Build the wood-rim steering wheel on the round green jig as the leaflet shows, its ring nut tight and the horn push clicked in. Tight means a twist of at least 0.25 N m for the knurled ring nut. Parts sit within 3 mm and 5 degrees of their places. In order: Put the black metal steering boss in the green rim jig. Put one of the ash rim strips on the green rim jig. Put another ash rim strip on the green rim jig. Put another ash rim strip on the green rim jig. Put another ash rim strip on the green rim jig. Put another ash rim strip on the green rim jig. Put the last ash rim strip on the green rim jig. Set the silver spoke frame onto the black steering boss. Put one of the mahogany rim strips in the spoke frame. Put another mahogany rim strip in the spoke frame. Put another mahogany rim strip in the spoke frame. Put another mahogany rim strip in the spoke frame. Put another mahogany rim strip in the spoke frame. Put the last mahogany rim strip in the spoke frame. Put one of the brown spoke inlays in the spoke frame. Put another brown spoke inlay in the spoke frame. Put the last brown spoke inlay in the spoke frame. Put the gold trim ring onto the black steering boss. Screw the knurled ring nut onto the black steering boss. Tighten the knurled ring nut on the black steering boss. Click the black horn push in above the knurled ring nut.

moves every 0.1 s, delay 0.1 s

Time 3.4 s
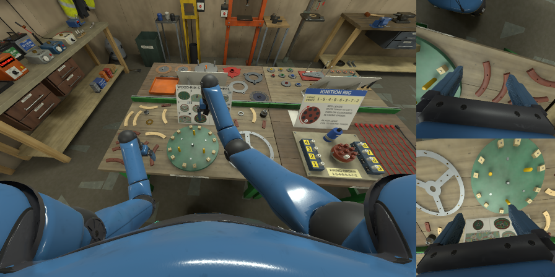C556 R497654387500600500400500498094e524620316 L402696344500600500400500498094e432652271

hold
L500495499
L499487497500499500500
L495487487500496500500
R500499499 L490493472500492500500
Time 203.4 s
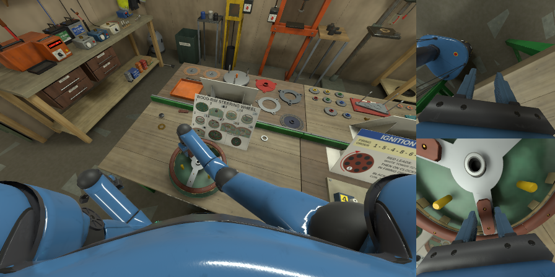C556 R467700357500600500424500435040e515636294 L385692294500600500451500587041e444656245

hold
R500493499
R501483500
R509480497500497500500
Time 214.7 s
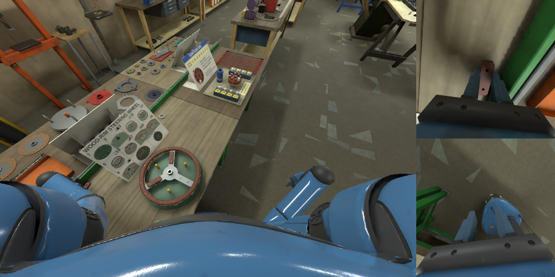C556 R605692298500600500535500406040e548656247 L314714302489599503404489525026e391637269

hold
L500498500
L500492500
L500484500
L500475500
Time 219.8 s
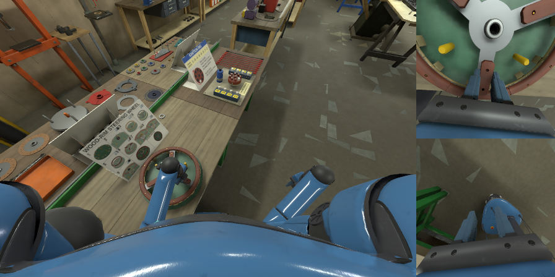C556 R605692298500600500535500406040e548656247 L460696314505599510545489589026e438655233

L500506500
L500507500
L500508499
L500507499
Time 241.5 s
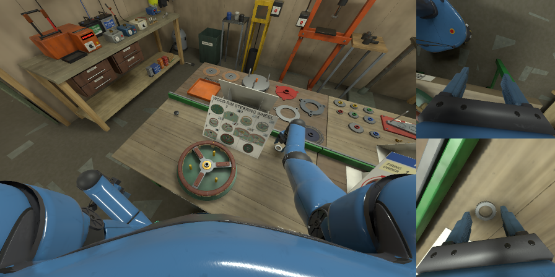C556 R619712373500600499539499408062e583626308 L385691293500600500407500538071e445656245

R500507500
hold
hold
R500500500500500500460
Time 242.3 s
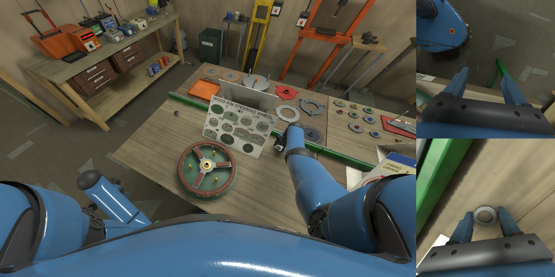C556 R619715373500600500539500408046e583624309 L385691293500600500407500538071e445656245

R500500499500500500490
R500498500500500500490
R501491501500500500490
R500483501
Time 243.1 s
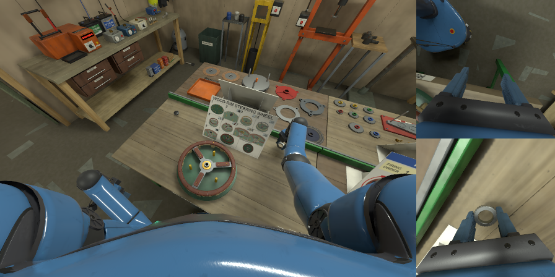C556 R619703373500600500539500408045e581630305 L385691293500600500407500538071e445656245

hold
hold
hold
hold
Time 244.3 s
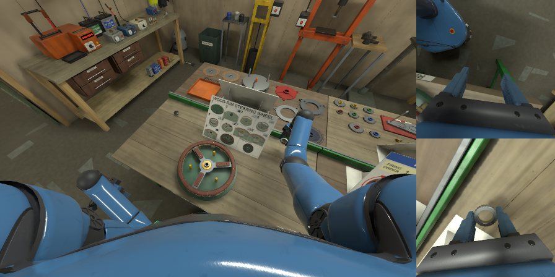C556 R618692373500600500539500408045e580631303 L385691293500600500407500538071e445656245

R500499500
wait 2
B500503497
B500509490
B500516482
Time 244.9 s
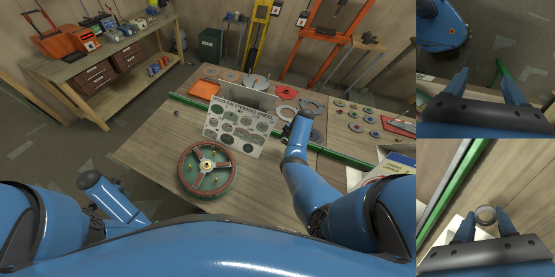C556 R618692373500600500539500408045e579631303 L385691293499600500407499538071e443656245

R498498500 B500523476
B501529470
B501534463
B501539457
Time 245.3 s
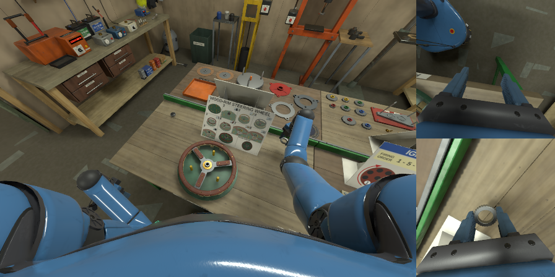C556 R618692374500600500539500408045e579631302 L385691293499600500407499538071e442656246

B502544452
B503549447
B502553443
B502555440
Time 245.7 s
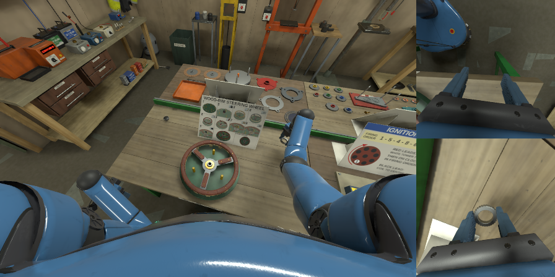C556 R618692373500600500539500408045e579631304 L385691293499600500407499538071e444656245

B503558437
B504560435
B504562433
B504562432
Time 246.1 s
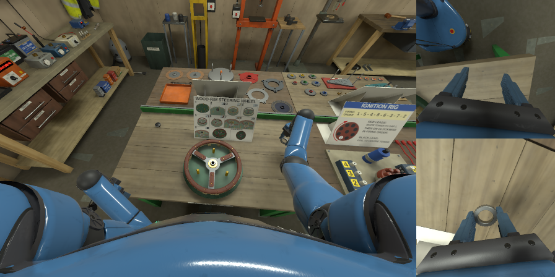C556 R618691374500600500539500408045e578631302 L385691293500600500407499538071e441656247

B504561433
B503560434
B503559436
B503557438
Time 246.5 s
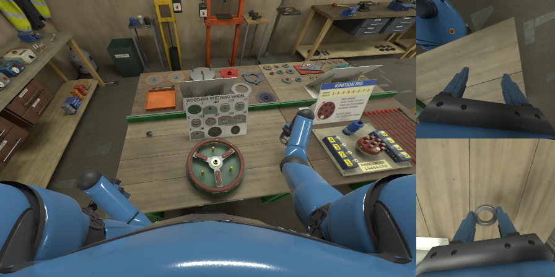C556 R618691374500600500539500408045e580631304 L385691293500600500407500538071e445656245

B503554441
B502550446
B502546450
B502541455
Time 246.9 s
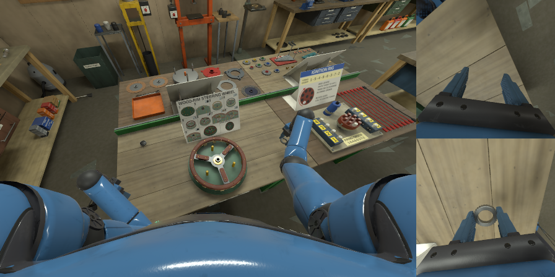C556 R619691374500600500539500408045e579631302 L385691293500600500407500538071e443656246

B501536460
B500531466
B500525473
B500518480
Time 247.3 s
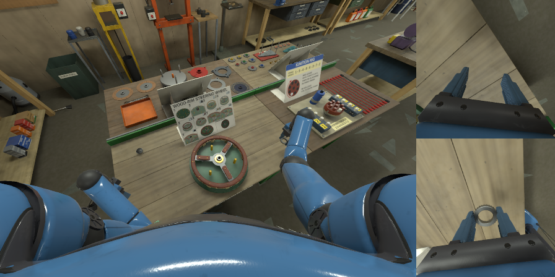C556 R619691373500600500539500408045e580631303 L385691293500600500407500538071e444656245

B500512487
B500506494
hold
hold
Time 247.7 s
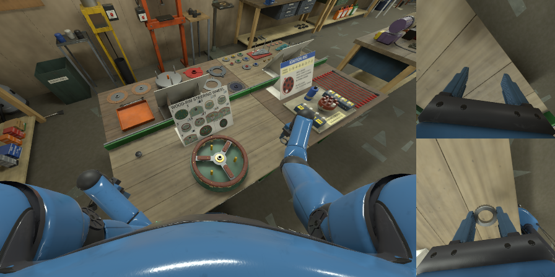C556 R619691374500600500539500408045e580631304 L385691293500600500407500538071e445656245

hold
hold
hold
R489499496500497500500
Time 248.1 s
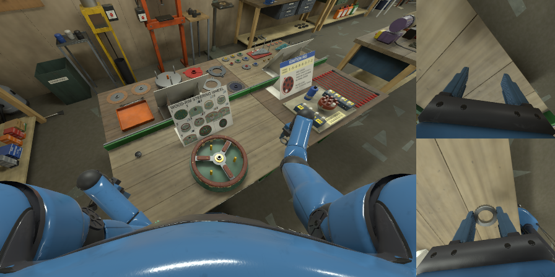C556 R618692374500600500539500408045e579631304 L385691293500600500407499538071e444656245

R478499492500493500500
R467499491500490500500
R459498491500487500500
R454499490500485500500
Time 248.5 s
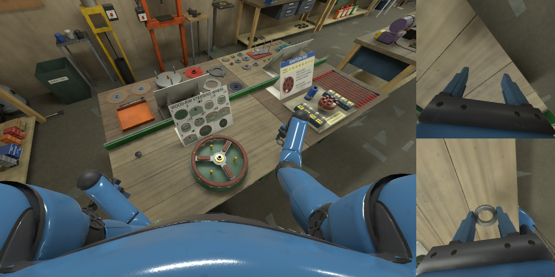C556 R604691370501600500553500415045e571639297 L385691293500600500407499538071e444656245

R452500489499484501500
R450500487499484501500
R449500487500484500500
R450501486500484500500
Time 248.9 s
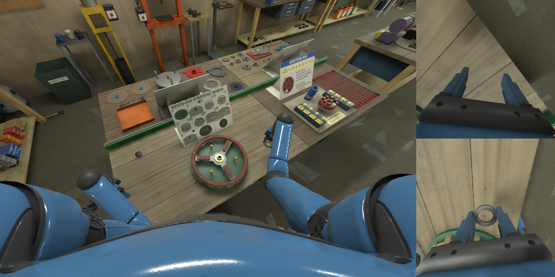C556 R585691365501600500570500428045e561646288 L385691293500600500407500538071e445656245

R452500487500485501500
R452500488499485501500
R450502489499484501500
R449502490500484501500
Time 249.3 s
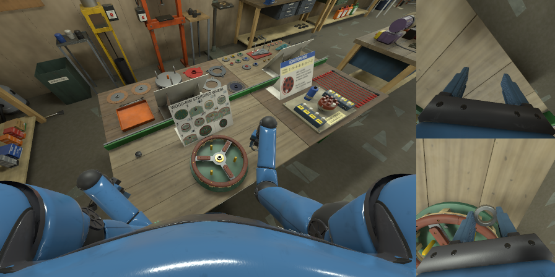C556 R560692359500600500587499450045e553650282 L385691293500600500407500538071e445656245

R449500489500484500500
R450499487500484500500
R451500487500484501500
R452500487500484501500
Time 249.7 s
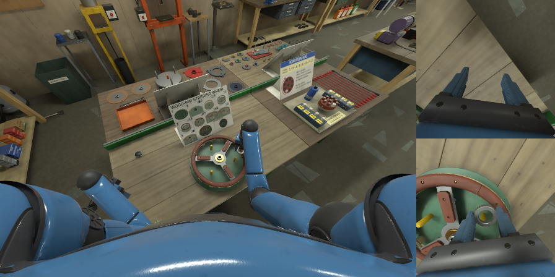C556 R538692354501600500596499473045e547651276 L385691293500600500407500538071e445656245

R453499487500485501500
R457500488500486501500
R462501491500488500500
R473505493500491500500
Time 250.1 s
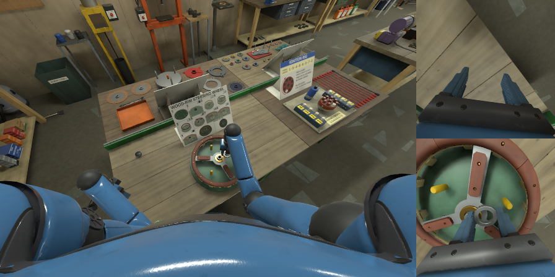C556 R518692348501600500600499495045e542652274 L385691293500600500407500538071e445656245

R484508495500494501500
R493506497
hold
hold
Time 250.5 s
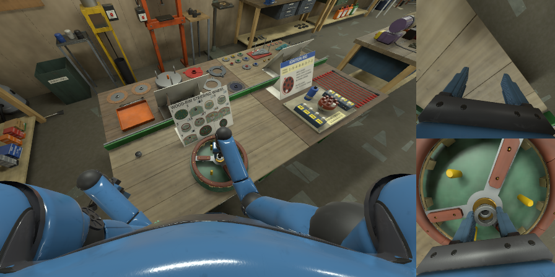C556 R514694347500600500600500500045e541652273 L385691293500600500407500538071e445656245

hold
R500499500
R499500501
R499503501
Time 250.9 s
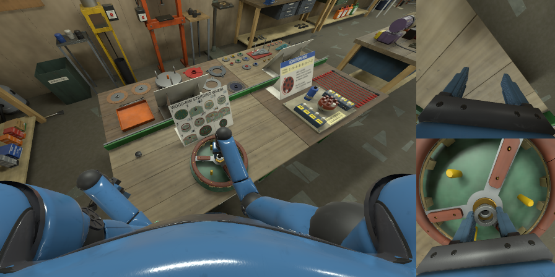C556 R514695347500600500600500500045e541652274 L385691293500600500407500538071e445656245

R499504501
R500505501
R500505500
R499504500
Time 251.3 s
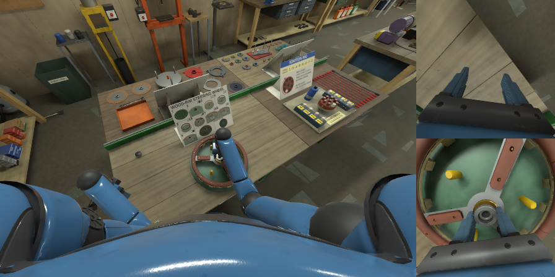C556 R514697348500600500600500500045e541652274 L385691293500600500407500538071e445656245

R499503501
R499502501
R499501501
hold
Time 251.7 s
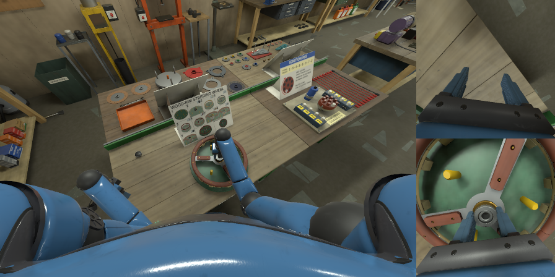C556 R513698348500600500600500500045e540652274 L385691293500600500407499538071e444656245

hold
R499501501500507500500
R499501501500517500500
R499501501500533500500
R499501501500547500500
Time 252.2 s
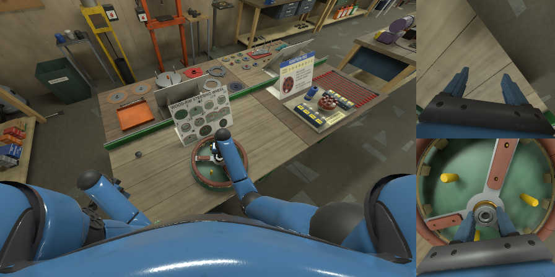C556 R513698348500600500596500472045e540652274 L385691293500600500407499538071e444656245

R499501501500553500500
R499501501500555500500
R499501501500555500500
R499501501500554500500
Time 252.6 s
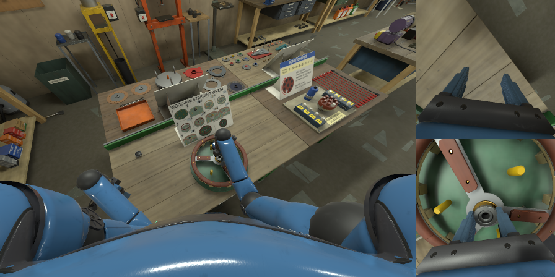C556 R514698348500600500554500416045e540652274 L385691293500600500407499538071e444656245

R499501501500554500500
R499501502500555500500
R499501502500555500500
R499501502500555500500
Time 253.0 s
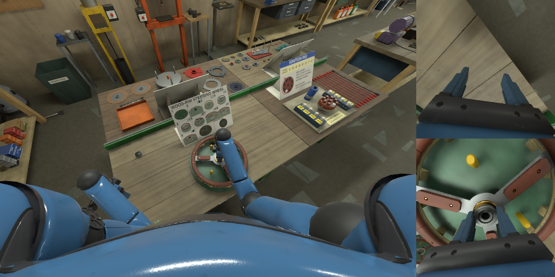C556 R514698348500600500474500403045e540652274 L385691293500600500407499538071e444656245

R499501502500555500500
R498501502500555500500
R498501502500554500500
R498501502500554500500
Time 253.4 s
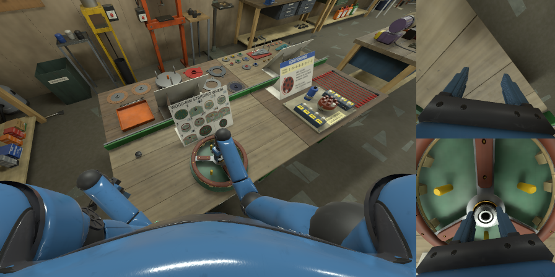C556 R513698348500600499411500455045e540652274 L385691293500600500407499538071e444656245

R499501502500555500500
R499501503501555500500
R499501502501555500500
R499501502501554500500
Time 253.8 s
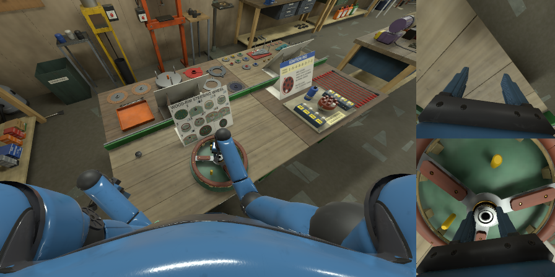C556 R513698348500600499411500545045e541652274 L385691293500600500407499538071e445656245

R499501502500555499500
R499500502500555499500
R499500502500555500500
R499500502500555500500
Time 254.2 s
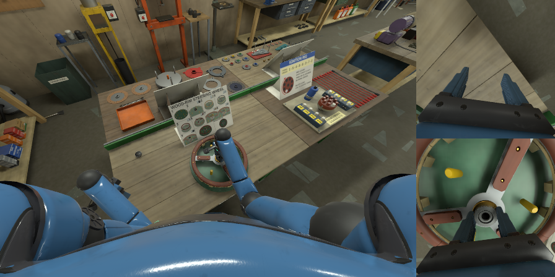C556 R513698348500600500474500596045e540652274 L385691293500600500407499538071e444656245

R499500502500555499500
R499500502500554499500
R499500502500554500500
R499500501500551500500
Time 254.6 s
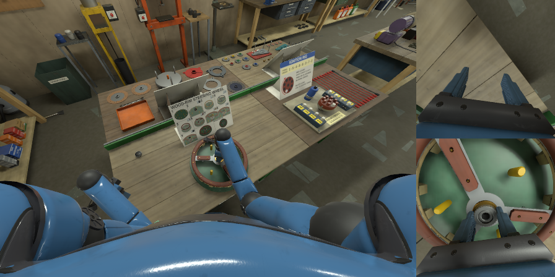C556 R513698348500600500545500590045e540652274 L385691293500600500407499538071e444656245

R499500501500532500500
hold
hold
hold
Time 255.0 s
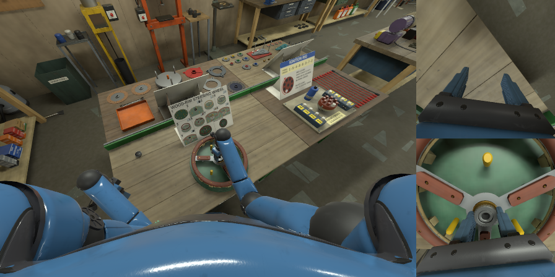C556 R513698348500600500575500566045e540652274 L385691293500600500407499538071e444656245

R499500501500501500514
R499500501500501500512
hold
hold
R499500501
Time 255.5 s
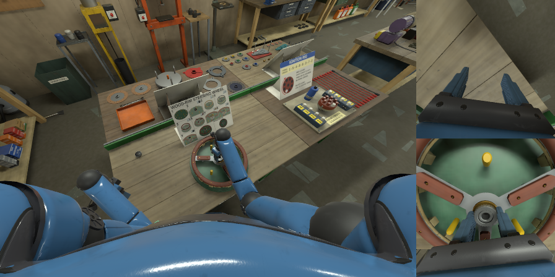C556 R513698348500600500575500566057e540652274 L385691293500600500407500538071e445656245

hold
R500500500500496500500
R501500499500489500500
R501500499500476501500
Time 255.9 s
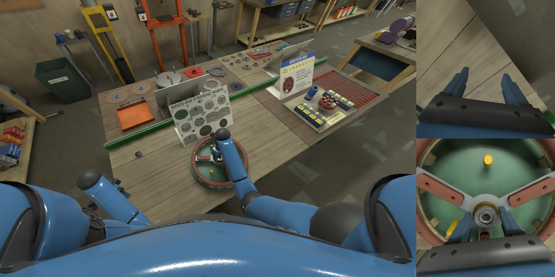C556 R513698348500600500570500571057e540652274 L385691293500600500407500538071e445656245

R501500500500459501500
R500500500500449500500
R500500500500447500500
R500500500500446500500
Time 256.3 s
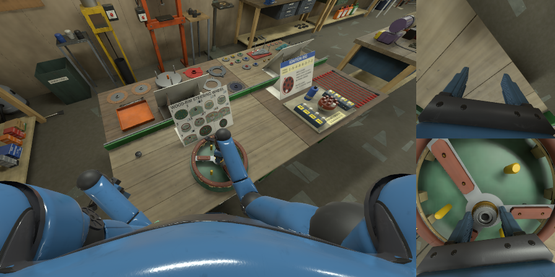C556 R513698348500600500516500599057e541652274 L385691293500600500407500538071e445656245

R500500500500446500500
R500500499500446500500
R501500500500446500500
R501500500500446500500
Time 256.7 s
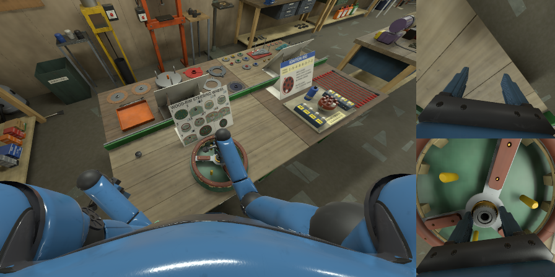C556 R514698348500600500429500571057e541652274 L385691293500600500407500538071e445656245

R500500500500446500500
R500499500500447500500
R500499500500447500500
R500500500499446500500
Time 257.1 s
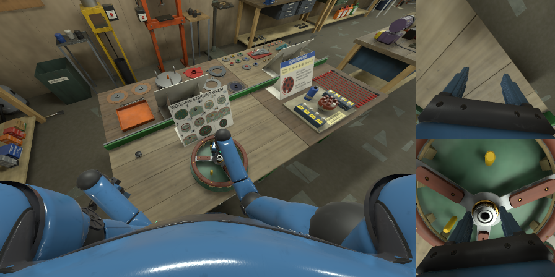C556 R514698348500600500400500496057e541652274 L385691293500600500407500538071e445656245

R500500500499446500500
R499500500500446500500
R499500500500446500500
R500500500500446500500
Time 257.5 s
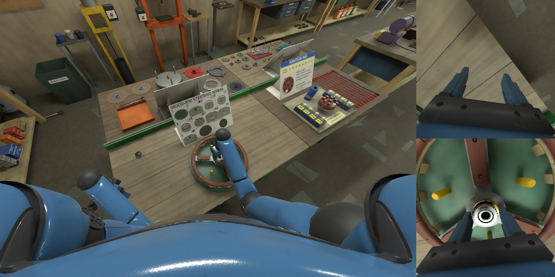C556 R513698348500600500429500430057e540652274 L385691293500600500407500538071e445656245

R500499500500446501500
R500499500500446501500
R500500500500446500500
R500500500500447500500
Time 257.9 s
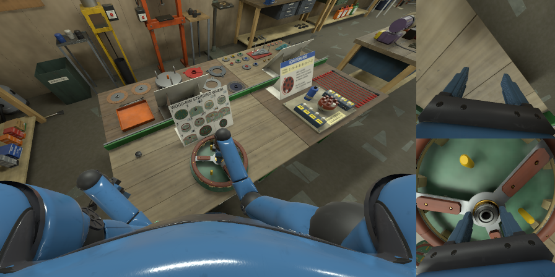C556 R513698348500600499515499401057e540652274 L385691293500600500407500538071e445656245

R500500500500447500500
R500499500500446500500
R500499500500446500500
R500500500500446500500
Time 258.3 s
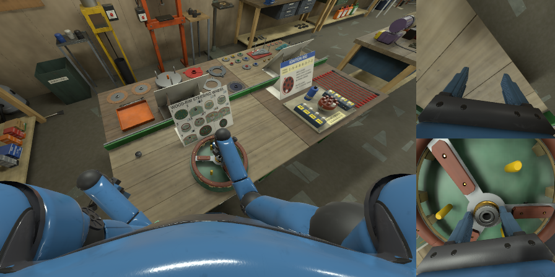C556 R513698348500600499577499436057e540652274 L385691293500600500407500538071e445656245

R500500499500446501500
R500500499500459501500
R500500500500481500500
hold
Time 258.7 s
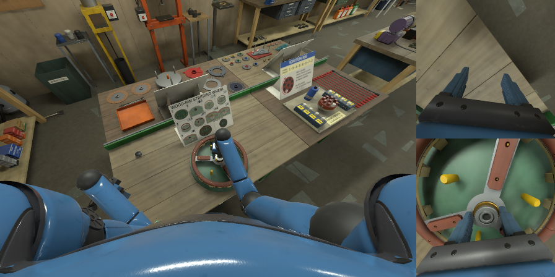C556 R513698348500600499600500500057e540652274 L385691293500600500407500538071e445656245

hold
R500499500501500500460
R500499500501500500460
R500500499500500500460
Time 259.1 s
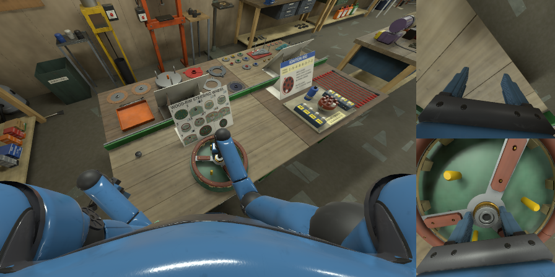C556 R513698348500600500600500500057e541652274 L385691293500600500407500538071e445656245

hold
R499500500500500500460
R499500500500500501490
R499500500500504501490
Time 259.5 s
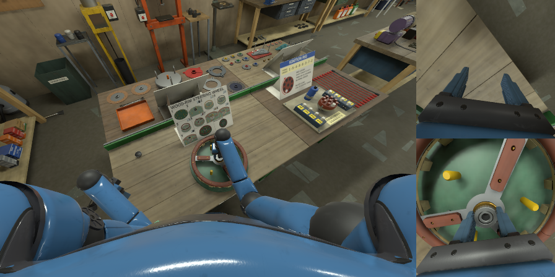C556 R513698348500600500600500500045e540652274 L385691293500600500407499538071e444656245

R499500500500511500490
R499500500500524500500
R499500499500541500500
R499500499500551500500
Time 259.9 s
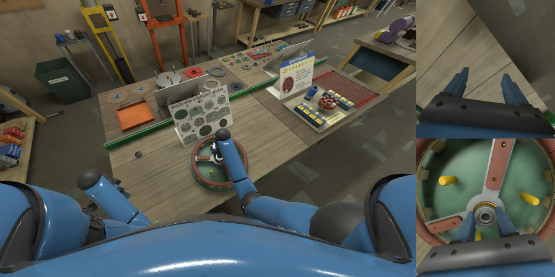C556 R513698348501600500596499473045e540652274 L385691293500600500407499538071e444656245

R499500499500554500500
R498500499500555500500
R498500500500555500500
R497500500500554500500
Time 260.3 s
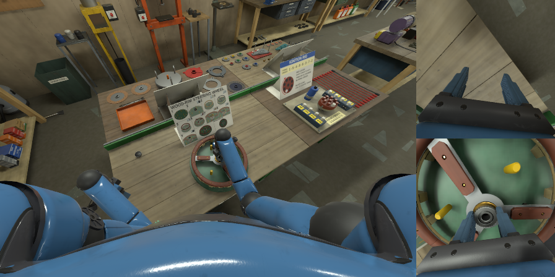C556 R514698348501600500545499411045e540652274 L385691293500600500407499538071e444656245

R497499501500554500500
R497499501500555501500
R497500502501555501500
R497499502501554500500
